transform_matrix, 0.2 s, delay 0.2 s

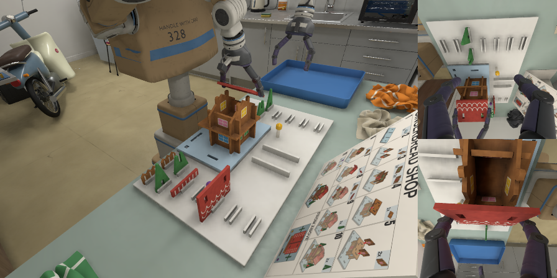R 382 -78 209, 1 25 -97, -100 -1 -1, 122, tips 0 -71 147, 0 67 148. L 452 141 231, 0 -34 -94, 100 0 -1, 100, tips 0 59 146, 0 -58 146. Base. Camera 736 -660 528, -52 60 -61, 78 62 -7
right matrix: 0.008 -1.000 0.007 0.382 -0.968 -0.007 0.250 -0.078 -0.250 -0.008 -0.968 0.209; gripper: 0.122; thumb: 0.000 -0.071 0.147; index: 0.000 0.067 0.148
left matrix: -0.006 1.000 -0.004 0.452 0.939 0.004 -0.344 0.141 -0.344 -0.006 -0.939 0.231; gripper: 0.100; thumb: 0.000 0.059 0.146; index: 0.000 -0.058 0.146
base: 0.000 0.000 0.000

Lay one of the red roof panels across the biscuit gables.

right matrix: 0.008 -1.000 0.006 0.381 -0.968 -0.007 0.250 -0.080 -0.250 -0.008 -0.968 0.210; gripper: 0.107; thumb: 0.000 -0.044 0.152; index: 0.000 0.024 0.149
left matrix: -0.006 1.000 -0.004 0.452 0.939 0.004 -0.344 0.141 -0.343 -0.006 -0.939 0.231; index: 0.000 -0.058 0.147
